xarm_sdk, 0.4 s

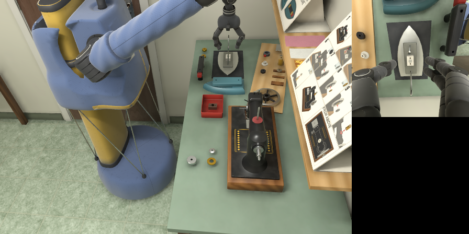R 599 219 909, 0 1 -100, -100 3 0, 70, tips 0 -47 176, 15 46 178, -15 46 178. Base. Camera 702 -1211 1801, -21 68 -70, 97 21 -9
arm.set_servo_cartesian([598.9, 218.7, 909.2, -179.8, 0.5, -91.6])
arm.set_gripper_position(390)
arm.move_thumb(0.0, -46.5, 176.4)
arm.move_index(15.2, 46.0, 178.3)
arm.move_middle(-15.2, 45.8, 177.8)
base.move(0.0, 0.0, 0.0)

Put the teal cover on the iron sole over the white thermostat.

arm.set_servo_cartesian([605.0, 129.8, 939.2, -180.0, 0.0, -119.4])
arm.set_gripper_position(391)
arm.move_thumb(0.0, -46.8, 176.4)
arm.move_index(15.2, 46.3, 178.3)
arm.move_middle(-15.2, 46.4, 177.9)
base.move(0.0, 0.1, 0.0)
